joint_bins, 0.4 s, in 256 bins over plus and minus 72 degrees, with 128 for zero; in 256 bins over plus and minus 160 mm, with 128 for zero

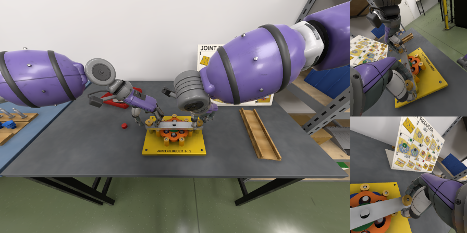R joints 144 22 -121 117 74 -87 137, 486 -95 79, 0 0 -100, 72 -69 0, 41, tips 15 18 124, 24 74 125, 7 74 125, -10 41 61. L joints 126 50 -102 104 115 -53 -41, 484 101 80, -1 2 -100, -9 100 2, 42, tips 16 -18 124, 23 -74 125, 6 -76 125, -10 -41 62. Torso joints 385. Base. Head 0 45. Camera 181 0 417, 71 0 -71, 0 -100 0

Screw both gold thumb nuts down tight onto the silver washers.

129 149 125 143 101 156 80 107 128 129 128 128 128 128 128 128 128 128 127 130 143 132 111 153 67 143 234 105 128 128 128 128 128 128 128 129 128 128 128 129 128 128 128 128 128 128
